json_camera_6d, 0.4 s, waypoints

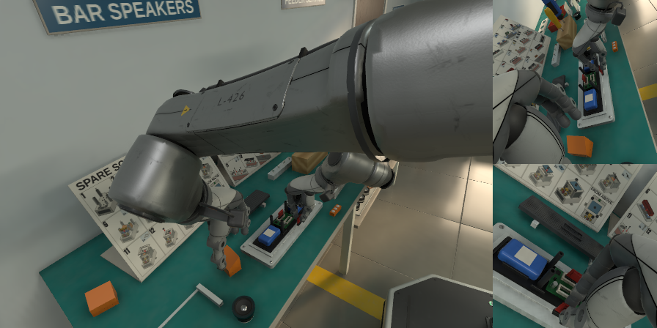R 149 145 728, 8 85 52, -75 -29 60, 0, tips 17 41 135, 18 60 136, 7 47 74, -11 44 66. L -26 143 463, 11 86 49, -30 50 -81, 66, tips 12 -10 134, 26 -92 135, 7 -92 135, -11 -44 71. Base. Camera 565, -11 -87 -49
{"right": {"position": [0.149, 0.145, 0.728], "rotation": [-0.659, 0.434, -0.614, -0.748, -0.290, 0.597], "gripper": 0.000, "thumb": [0.017, 0.041, 0.135], "index": [0.018, 0.060, 0.136], "middle": [0.007, 0.047, 0.074], "ring": [-0.011, 0.044, 0.066]}, "left": {"position": [-0.026, 0.143, 0.463], "rotation": [0.947, 0.056, -0.317, -0.302, 0.499, -0.812], "gripper": 0.066, "thumb": [0.012, -0.010, 0.134], "index": [0.026, -0.092, 0.135], "middle": [0.007, -0.092, 0.135], "ring": [-0.011, -0.044, 0.071]}, "base": [0.000, 0.000, 0.000]}

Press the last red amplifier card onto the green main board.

{"right": {"position": [0.130, 0.139, 0.743], "rotation": [-0.659, 0.433, -0.615, -0.748, -0.290, 0.596], "gripper": 0.000, "thumb": [0.018, 0.046, 0.133], "index": [0.018, 0.055, 0.134], "middle": [0.007, 0.047, 0.074], "ring": [-0.011, 0.044, 0.066]}, "left": {"position": [-0.025, 0.142, 0.463], "rotation": [0.947, 0.056, -0.317, -0.302, 0.499, -0.812], "gripper": 0.066, "thumb": [0.012, -0.010, 0.134], "index": [0.026, -0.092, 0.135], "middle": [0.007, -0.092, 0.135], "ring": [-0.011, -0.044, 0.071]}, "base": [0.000, 0.000, 0.000]}
